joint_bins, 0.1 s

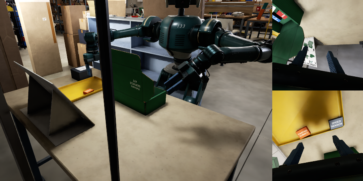R joints 76 49 -70 87 -97 96 -49, 517 -284 132, 1 7 -100, -100 9 0, 82. L joints 76 70 -74 100 -74 48 -23, 550 273 207, 52 -56 -64, 71 70 -4, 55. Torso joints 370. Base. Camera 1152 644 527, -66 -61 -43, -68 74 -1

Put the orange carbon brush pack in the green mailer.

127 118 124 108 123 122 106 173 128 128 128 128 128 128 128 126 128 128 128 128
